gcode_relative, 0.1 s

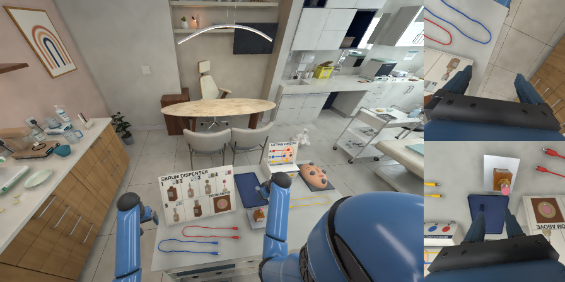R 409 -414 169, 21 2 -98, -8 100 0, 43. L 471 197 145, 0 0 -100, 0 100 0, 94. Base. Camera 112 -26 900, 74 -24 -63, -31 -95 0

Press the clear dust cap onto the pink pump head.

T1 G91 G1 X9.8 Y-5.8 Z-3.6 A0.1 B0.1 C-1.9 S42.6
